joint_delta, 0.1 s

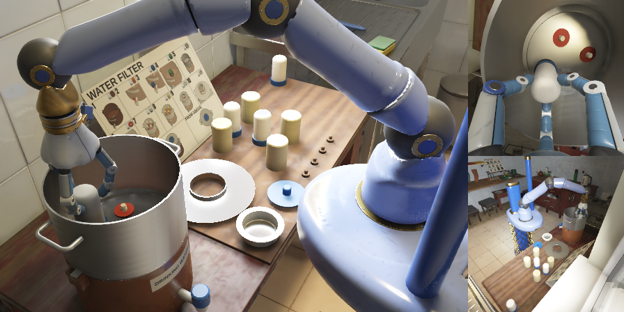R joints -40 45 14 64 -10 72 -136, 449 431 261, -1 1 -100, -98 -17 0, 44, tips 0 -30 146, 25 14 146, -26 16 146. Torso joints 585. Base. Camera -144 671 805, 54 -57 -62, -73 -68 -1

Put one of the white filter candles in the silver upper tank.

R500502500500500498500485t501509497i486494495m513493495 B500500500
